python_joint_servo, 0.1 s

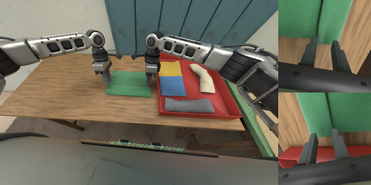R joints 74 12 -85 74 90 -93 -30, 430 -15 867, -28 4 -96, 96 4 -28, 27. L joints 77 44 -90 90 95 -90 -43, 422 206 866, -28 -7 -96, -96 -2 28, 26. Torso joints 413. Base. Head 5 58. Camera 109 6 1271, 53 5 -85, 9 -100 0
right.servo_j([1.297, 0.216, -1.491, 1.293, 1.578, -1.618, -0.531])
right.gripper.move(0.027)
left.servo_j([1.338, 0.765, -1.565, 1.572, 1.654, -1.566, -0.744])
left.gripper.move(0.026)
torso.move(0.413)
base.move(0.000, 0.000, 0.000)
head.move(0.088, 1.011)

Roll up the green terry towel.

right.servo_j([1.301, 0.264, -1.502, 1.433, 1.518, -1.577, -0.434])
left.servo_j([1.337, 0.825, -1.562, 1.695, 1.595, -1.510, -0.684])
